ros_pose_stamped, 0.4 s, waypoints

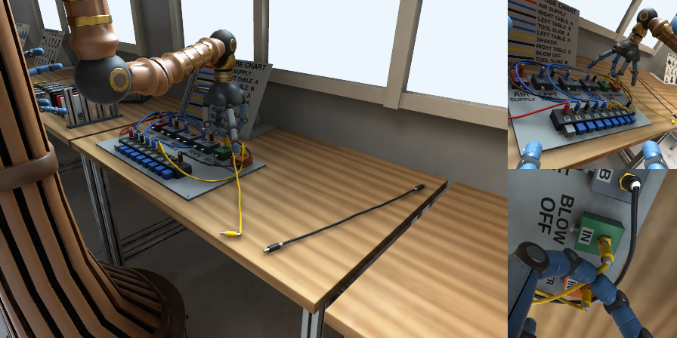R 476 -159 92, 0 0 -100, 89 -46 0, 0, tips 0 -8 165, 121 0 175, 0 10 165, -121 0 175. L 122 297 244, 84 -55 2, -19 -26 95, 195, tips 0 110 179, 110 0 179, 0 -109 179, -109 0 179. Camera -220 -1006 505, 63 64 -44, 72 -70 0
right_pose: {position: {x: 0.4765, y: -0.1593, z: 0.0915}, orientation: {x: -0.853, y: -0.521, z: 0.001, w: 0.000}}
right_gripper: {position: 0.0000}
right_thumb: {thumb_x: 0.0000, thumb_y: -0.0080, thumb_z: 0.1647}
right_index: {index_x: 0.1211, index_y: -0.0002, index_z: 0.1746}
right_middle: {middle_x: -0.0005, middle_y: 0.0097, middle_z: 0.1649}
right_ring: {ring_x: -0.1214, ring_y: 0.0003, ring_z: 0.1745}
left_pose: {position: {x: 0.1225, y: 0.2971, z: 0.2442}, orientation: {x: 0.663, y: 0.228, z: 0.437, w: 0.562}}
left_gripper: {position: 0.1954}
left_thumb: {thumb_x: 0.0000, thumb_y: 0.1098, thumb_z: 0.1786}
left_index: {index_x: 0.1101, index_y: 0.0000, index_z: 0.1786}
left_middle: {middle_x: 0.0000, middle_y: -0.1094, middle_z: 0.1794}
left_ring: {ring_x: -0.1093, ring_y: 0.0000, ring_z: 0.1793}

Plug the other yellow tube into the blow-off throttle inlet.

right_pose: {position: {x: 0.4773, y: -0.1596, z: 0.0904}, orientation: {x: -0.853, y: -0.521, z: 0.001, w: 0.000}}
right_thumb: {thumb_x: 0.0000, thumb_y: -0.0019, thumb_z: 0.1600}
right_index: {index_x: 0.1205, index_y: -0.0002, index_z: 0.1749}
right_middle: {middle_x: 0.0002, middle_y: 0.0015, middle_z: 0.1595}
right_ring: {ring_x: -0.1218, ring_y: 0.0003, ring_z: 0.1745}
left_pose: {position: {x: 0.1226, y: 0.2970, z: 0.2442}, orientation: {x: 0.663, y: 0.228, z: 0.437, w: 0.563}}
left_thumb: {thumb_x: 0.0000, thumb_y: 0.1103, thumb_z: 0.1787}
left_index: {index_x: 0.1102, index_y: 0.0000, index_z: 0.1785}
left_middle: {middle_x: 0.0000, middle_y: -0.1098, middle_z: 0.1792}
left_ring: {ring_x: -0.1099, ring_y: 0.0000, ring_z: 0.1795}
